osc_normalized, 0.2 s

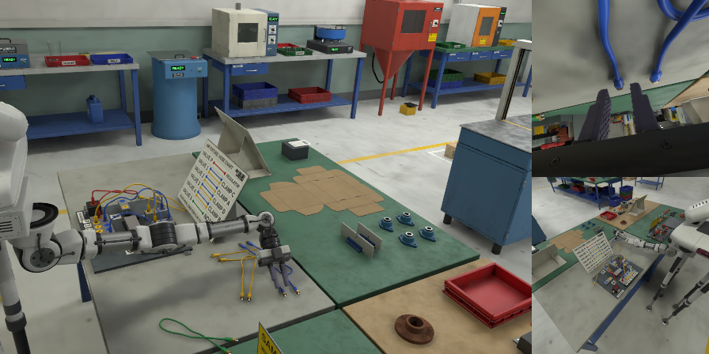R 952 -77 29, 2 -77 -64, 100 3 0, 24. Base. Camera 405 -1191 1003, 35 83 -43, 93 -36 5

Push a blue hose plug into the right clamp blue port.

[0.001, -0.057, -0.049, 0.000, 0.000, 0.000, 0.56, 0.000, 0.000, 0.000]
